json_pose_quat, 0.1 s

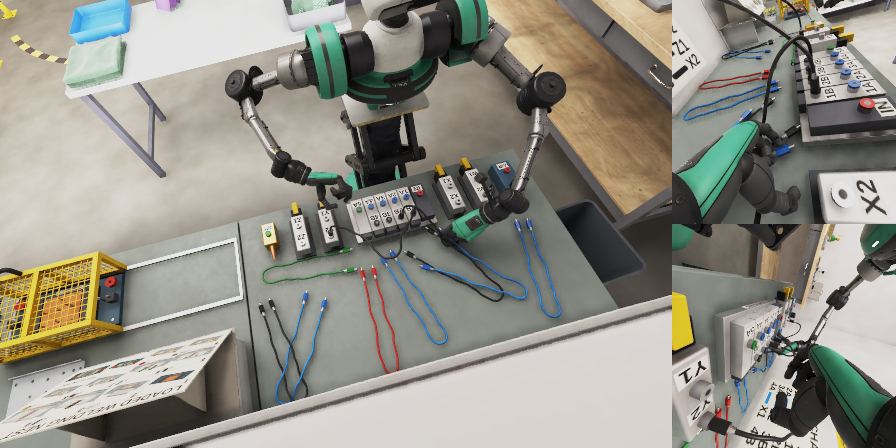R 371 -263 141, 86 23 -46, -26 97 0, 11, tips 18 29 106, 17 65 107, 7 43 74, -10 40 66, -21 39 59. L 484 67 19, -36 -4 -93, -33 94 8, 42, tips 14 -8 119, 15 -87 121, 6 -44 74, -10 -40 66, -21 -39 59. Base. Camera 863 -331 992, -46 3 -89, 25 96 -9
{"right": {"position": [0.371, -0.263, 0.141], "rotation": [0.515, -0.111, 0.847, 0.068], "gripper": 0.011, "thumb": [0.018, 0.029, 0.106], "index": [0.017, 0.065, 0.107], "middle": [0.007, 0.043, 0.074], "ring": [-0.010, 0.040, 0.066], "little": [-0.021, 0.039, 0.059]}, "left": {"position": [0.484, 0.067, 0.019], "rotation": [0.185, 0.172, -0.968, -0.010], "gripper": 0.042, "thumb": [0.014, -0.008, 0.119], "index": [0.015, -0.087, 0.121], "middle": [0.006, -0.044, 0.074], "ring": [-0.010, -0.040, 0.066], "little": [-0.021, -0.039, 0.059]}, "base": [0.000, 0.000, 0.000]}

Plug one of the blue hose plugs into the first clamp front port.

{"right": {"thumb": [0.018, 0.028, 0.106], "middle": [0.006, 0.043, 0.074], "ring": [-0.010, 0.040, 0.065], "little": [-0.020, 0.039, 0.059]}, "left": {"position": [0.482, 0.072, 0.017], "rotation": [0.186, 0.172, -0.967, -0.011], "gripper": 0.044, "thumb": [0.015, -0.006, 0.120], "index": [0.015, -0.087, 0.120], "middle": [0.006, -0.043, 0.074], "ring": [-0.010, -0.041, 0.065]}}
